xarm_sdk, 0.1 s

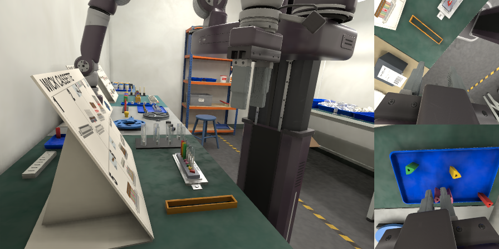R 423 -384 48, 0 0 -100, 97 -23 0, 17. L 267 191 232, 0 0 -100, -100 -8 0, 50. Base. Camera 607 459 284, -58 -78 -24, -81 58 6
right.set_servo_cartesian([423.0, -384.3, 48.1, -179.9, -0.1, 76.6])
right.set_gripper_position(157)
left.set_servo_cartesian([267.2, 190.7, 232.2, -179.9, 0.1, -85.3])
left.set_gripper_position(454)
base.move(0.0, 0.0, 0.0)

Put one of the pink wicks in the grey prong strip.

right.set_servo_cartesian([423.0, -384.3, 48.3, -179.9, -0.1, 76.6])
left.set_servo_cartesian([267.2, 190.6, 232.2, -179.9, 0.1, -85.3])
